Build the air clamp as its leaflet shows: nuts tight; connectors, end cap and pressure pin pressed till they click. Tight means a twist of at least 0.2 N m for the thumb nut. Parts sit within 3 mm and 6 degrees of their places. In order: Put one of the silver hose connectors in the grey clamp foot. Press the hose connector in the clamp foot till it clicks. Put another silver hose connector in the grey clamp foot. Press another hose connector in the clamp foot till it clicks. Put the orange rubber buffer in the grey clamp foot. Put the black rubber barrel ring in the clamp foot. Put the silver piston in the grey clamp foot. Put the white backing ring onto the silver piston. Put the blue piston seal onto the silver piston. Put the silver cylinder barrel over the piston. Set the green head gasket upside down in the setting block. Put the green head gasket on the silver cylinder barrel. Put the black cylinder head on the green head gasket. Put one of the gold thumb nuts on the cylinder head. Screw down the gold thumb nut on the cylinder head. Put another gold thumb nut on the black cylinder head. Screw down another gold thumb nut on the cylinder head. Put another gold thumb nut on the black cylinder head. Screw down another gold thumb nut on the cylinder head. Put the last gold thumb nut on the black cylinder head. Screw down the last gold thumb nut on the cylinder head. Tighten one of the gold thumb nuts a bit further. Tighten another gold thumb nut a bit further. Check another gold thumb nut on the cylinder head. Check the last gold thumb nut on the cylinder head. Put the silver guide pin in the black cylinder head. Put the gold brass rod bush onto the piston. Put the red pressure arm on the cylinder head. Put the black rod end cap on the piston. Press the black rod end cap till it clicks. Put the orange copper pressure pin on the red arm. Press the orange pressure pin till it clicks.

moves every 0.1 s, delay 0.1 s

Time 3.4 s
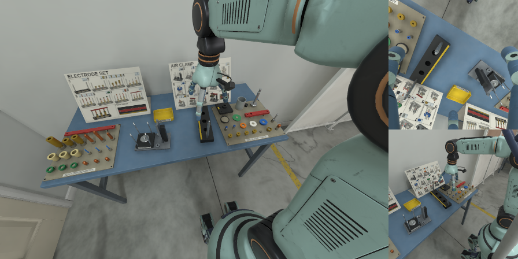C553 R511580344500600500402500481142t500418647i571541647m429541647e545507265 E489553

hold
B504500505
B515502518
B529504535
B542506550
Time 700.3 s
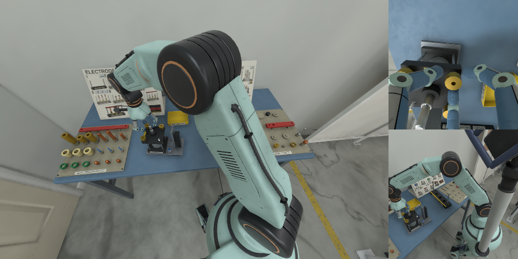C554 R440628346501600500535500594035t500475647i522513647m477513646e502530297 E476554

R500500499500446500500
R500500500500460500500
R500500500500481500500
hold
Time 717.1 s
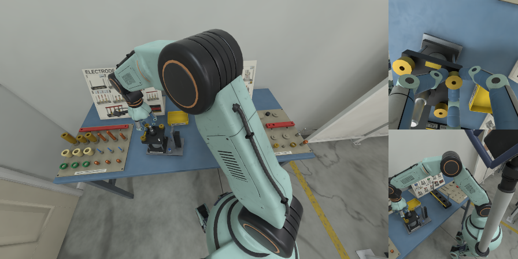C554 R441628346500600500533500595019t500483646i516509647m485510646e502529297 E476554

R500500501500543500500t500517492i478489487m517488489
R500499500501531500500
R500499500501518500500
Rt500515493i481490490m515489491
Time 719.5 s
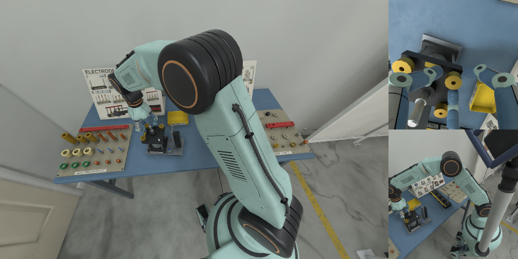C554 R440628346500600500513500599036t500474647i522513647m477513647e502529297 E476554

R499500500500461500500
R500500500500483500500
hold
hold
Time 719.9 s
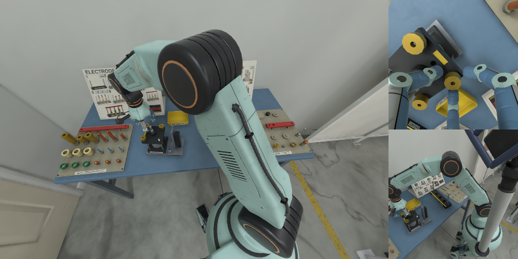C554 R440628346500600500468500595036t500474647i522513647m477513647e502529297 E476554

hold
hold
Rt500504500i496498500m504498500
Rt500506500i495497500m505497500
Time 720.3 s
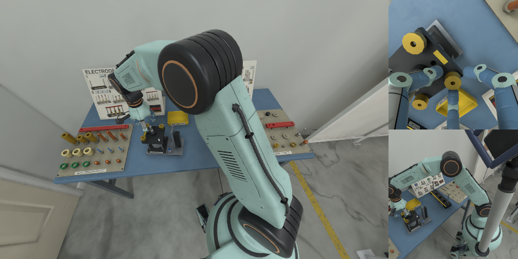C554 R440628346500600500468500595036t500474647i522513647m477513647e502529297 E476554

Rt500506500i495497500m505497500
Rt500506500i495497500m505497500
Rt500506500i495497500m505497500
Rt500501499i495497499m501499499
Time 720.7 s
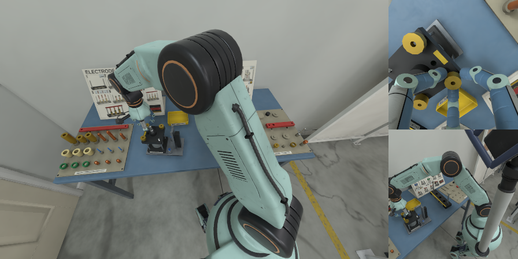C554 R440628346500600500468500595022t500481648i516509648m483510648e502529297 E476554

Rt500504498i496498498m504497498
Rt500510495i488493493m512493493
Rt500514494i485491491m517490491
hold
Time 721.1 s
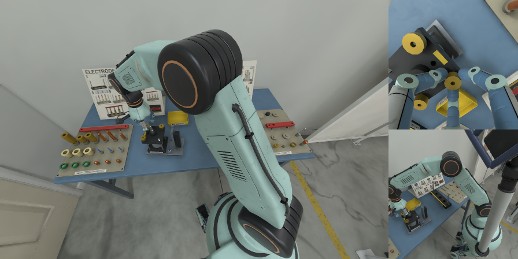C554 R440628346500600500468500595020t500482647i515508647m484510647e502529297 E476554

hold
Rm515490492
R500499500500501500500
R500499500500511500500
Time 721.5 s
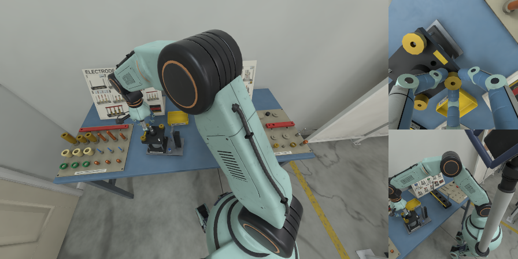C554 R440629346500600500468500595019t500483647i515508647m484510646e502529297 E476554

R500499500500525500500
R500499500500538500500
R500499500500548500500t500513494i484492491m515489491
R500499500500552500500t500515493i482491490m517488490
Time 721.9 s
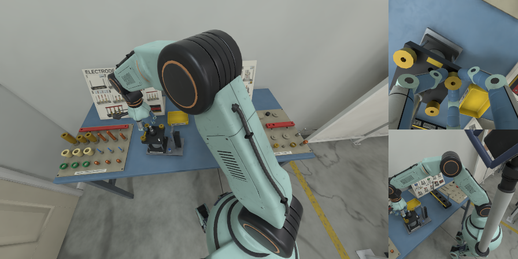C554 R440628346500600500522500598019t500483647i515508647m484510647e502529297 E476554

R500499500500552500500t500516492i480490488m519486488
R501499499500544500500t500517492m520486488
R501499499501532500500i480489488
R501499499500518500500
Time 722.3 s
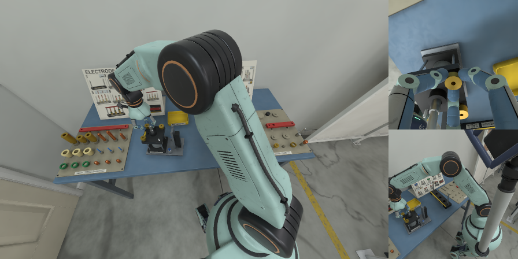C554 R440629346500600500573500568019t500483647i515509647m484509646e502529297 E476554

R501499499500507500500
hold
hold
hold
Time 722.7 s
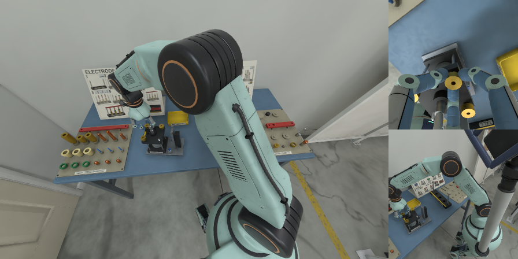C554 R440629346500600500580500559018t500483647i515509647m484509646e502529297 E476554

hold
Rt500513494i483491491m516489491
Rt500505498i493496497m506496497
Rt500499500i501500500m499500500
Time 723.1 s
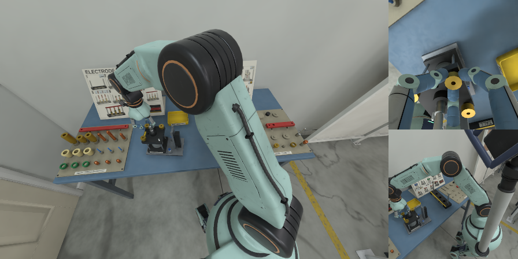C554 R440628346500600500580500559019t500483647i515509647m484509647e502529297 E476554

Rt500497500i502501500m498501500
Rt500496500i504502500m496502500
Rt500492499i506504499m493504499
Rt500494500i506504499m495503500
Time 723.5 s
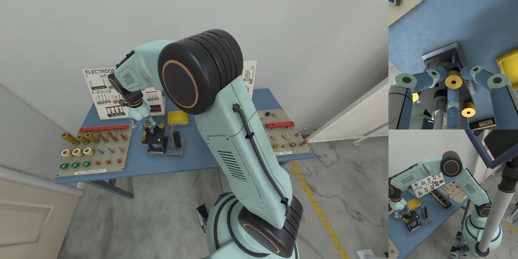C554 R440628346500600500580500560027t500479647i519511647m481511647e502529297 E476554

Rt500497500i503502500
R500500500500497500500
R500500500500479500500
R500500501500458500500
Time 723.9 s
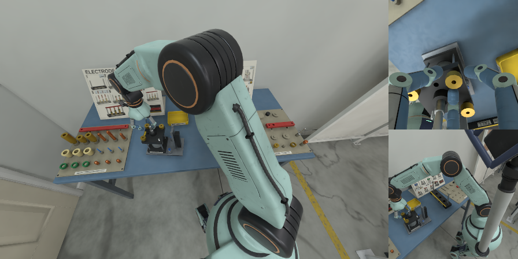C554 R440628346500600500577500564036t500474647i523513647m477513647e502529297 E476554

R500500500500447500500
R499500500500445500500
R499500500500445500500
R500500500500448499500
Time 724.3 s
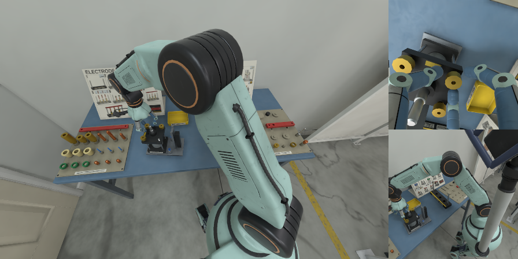C554 R440628346500600500509500600036t500474647i523513647m477513647e502529297 E476554

R501500500500466499500
R500500500500487500500
hold
hold
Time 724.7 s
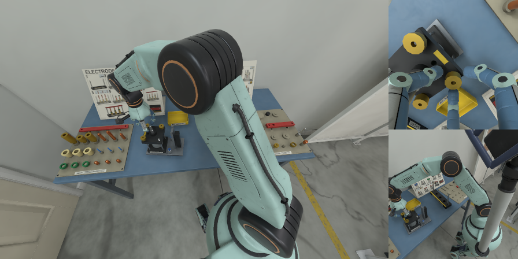C554 R440628346500600501468500595036t500474647i523513647m477513647e502529297 E476554

hold
hold
Rt500505500i495497500m504497500
hold
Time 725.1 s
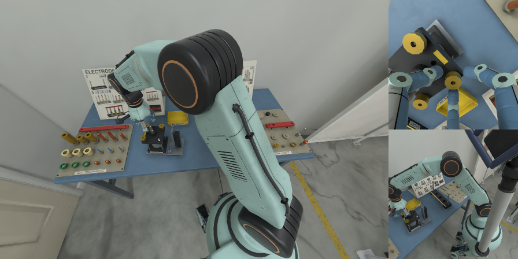C554 R440628346500600501468500595036t500474647i522513647m477513647e502529297 E476554

Rt500505500i495497500m505497500
Rt500505500i495497500m505498500
Rt500505500i495497500m505498500
Rt500505500i495497500m505497500
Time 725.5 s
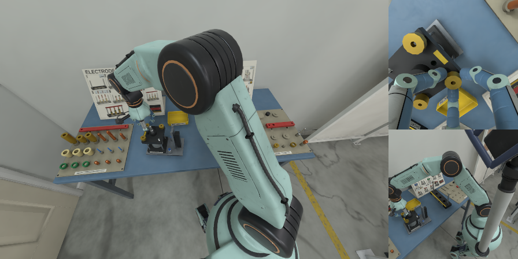C554 R440628346500600500468500595022t500481647i516510647m483510647e502529297 E476554

Rt500504498i494497497m505497497
Rt500510495i487492492m513493493
R500500500500503500500t500515492i480488487m520489488
R500500500500515500500t500516491i479488486m521488487
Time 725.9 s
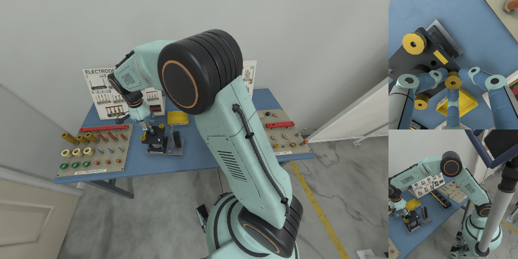C554 R440628346500600500469500595019t500483647i515509647m484509647e502529297 E476554

R500500500500529500500i480488487
R501499500500541500500t500515492i480489487m519488488
R501499500500549500500
R501499500500552500500
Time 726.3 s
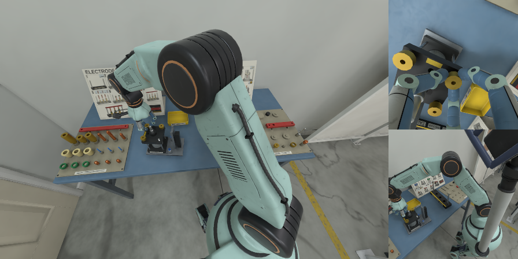C554 R440628346500600500518500598018t500483646i515508647m485510646e502529297 E476554

R501499500500550500500
R501499500500540500500
R500500500500528500500
R500500500500515500500
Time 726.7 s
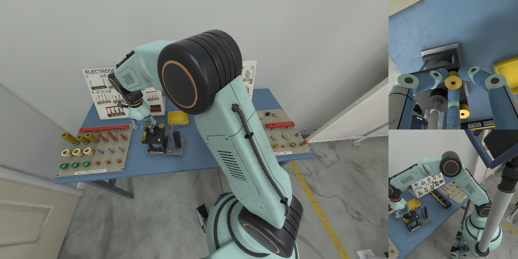C554 R441628346500600500575500566018t500483646i515508646m485509646e502529297 E476554

R500499499500505500500
Ri479490487m518487488
hold
hold
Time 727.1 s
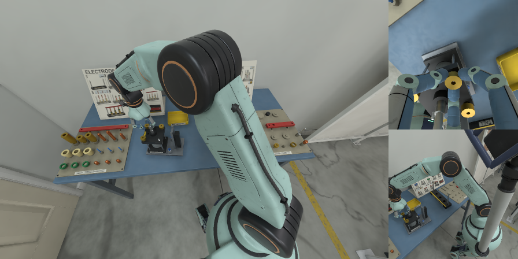C554 R440629346501600500580500560018t500483646i515508646m485509646e502529297 E476554

hold
Rt500508497i489495495m509493495
Rt500499500i500499500m501500500
Rt500498500i502501500m498501500
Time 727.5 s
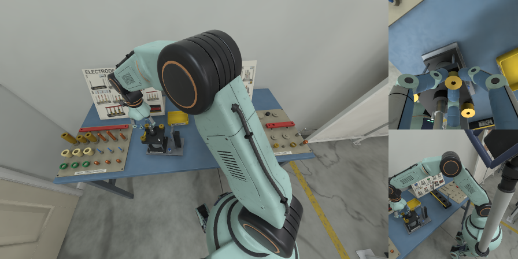C554 R440628346500600500580500560019t500483646i516508647m485509646e502529297 E476554

Rt500496500i503502500m497502500
R500500500t500493500i506504500m494503500
Ri506504499
Ri503503499m496501500
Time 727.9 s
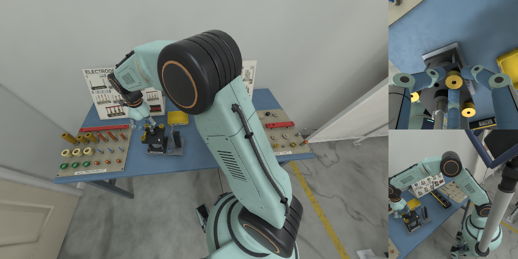C554 R440628346501600500580500560030t500477647i520511647m480512647e502529297 E476554

Ri501501500
R500500500500487500500
R500500500500465500500
R500500500500451500500
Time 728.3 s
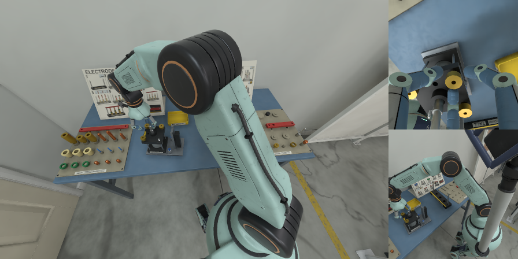C554 R440628346501600500570500571035t500474647i523513647m478513646e502529297 E476554

R500500500500446500500
R500500500500445500500
R500500500500445500500
R500500500500458500500
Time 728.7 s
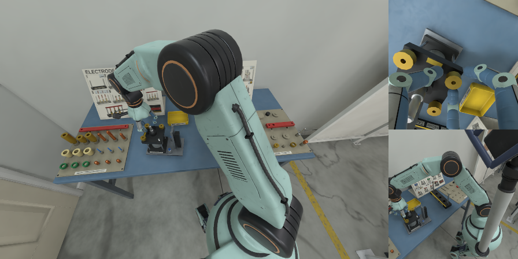C554 R440628346500600500496500600035t500474647i523513647m478513646e502529297 E476554

R500500500500480500500
hold
hold
hold
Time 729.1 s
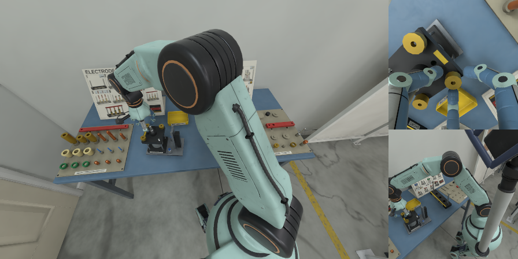C554 R440628346500600501468499595035t500474647i523513647m478513646e502529297 E476554

hold
Rt500505500i495497500m504498500
hold
Rt500505500i495497500m504498500
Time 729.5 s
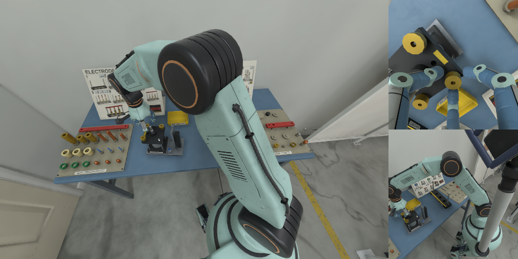C554 R440628346500600501468500595029t500478647i519511647m480511647e502529297 E476554

Rt500505500i495497500m504498500
Rt500505500i495497500m504498500
Rt500503500i495497500m504498500
Rt500504498i493496497m506496497
